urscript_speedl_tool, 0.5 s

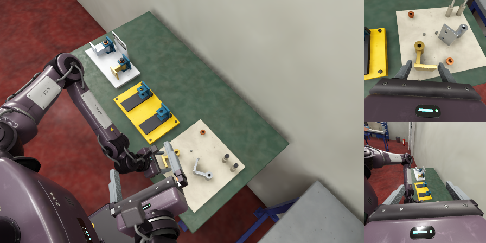R -61 467 134, -27 36 89, 87 -30 39, 110. L -35 997 293, 60 75 26, 40 -1 -92, 70. Camera 1929, 4 90 43, 100 -4 0

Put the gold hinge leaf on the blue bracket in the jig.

speedl(in_tool([0.000, 0.000, 0.000, 0.00, 0.00, 0.00]), a=5) # right
rq_move(0) # right
speedl(in_tool([-0.010, -0.001, 0.019, 0.00, 0.00, 0.00]), a=5) # left
rq_move(186) # left
